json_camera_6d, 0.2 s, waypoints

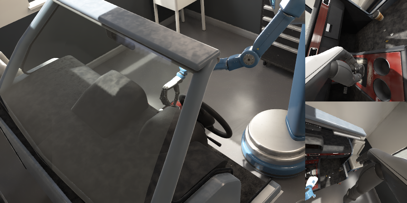R 49 -805 2020, 14 74 66, -99 6 13, 136, tips 21 -15 175, 30 148 177, 6 149 178, -18 150 173, -40 147 146. L 138 9 2396, 11 97 19, 99 -9 -14, 31, tips 21 -51 177, 30 -102 178, 6 -104 178, -18 -86 173, -39 -85 155. Camera 2513, -13 -74 -66
{"right": {"position": [0.049, -0.805, 2.020], "rotation": [-0.058, 0.670, -0.740, -0.989, 0.062, 0.133], "gripper": 0.136, "thumb": [0.021, -0.015, 0.175], "index": [0.030, 0.148, 0.177], "middle": [0.006, 0.149, 0.178], "ring": [-0.018, 0.150, 0.173], "little": [-0.040, 0.147, 0.146]}, "left": {"position": [0.138, 0.009, 2.396], "rotation": [0.119, -0.206, 0.971, 0.986, -0.088, -0.139], "gripper": 0.031, "thumb": [0.021, -0.051, 0.177], "index": [0.030, -0.102, 0.178], "middle": [0.006, -0.104, 0.178], "ring": [-0.018, -0.086, 0.173], "little": [-0.039, -0.085, 0.155]}}

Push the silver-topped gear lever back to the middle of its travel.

{"right": {"position": [0.050, -0.805, 2.020], "rotation": [-0.057, 0.670, -0.740, -0.989, 0.062, 0.133], "gripper": 0.136, "thumb": [0.021, -0.015, 0.175], "index": [0.030, 0.148, 0.177], "middle": [0.006, 0.149, 0.178], "ring": [-0.018, 0.150, 0.173], "little": [-0.040, 0.147, 0.146]}, "left": {"position": [0.137, 0.013, 2.395], "rotation": [0.117, -0.211, 0.971, 0.988, -0.079, -0.136], "gripper": 0.014, "thumb": [0.021, -0.052, 0.177], "index": [0.030, -0.084, 0.178], "middle": [0.006, -0.087, 0.178], "ring": [-0.018, -0.082, 0.173], "little": [-0.039, -0.085, 0.155]}}
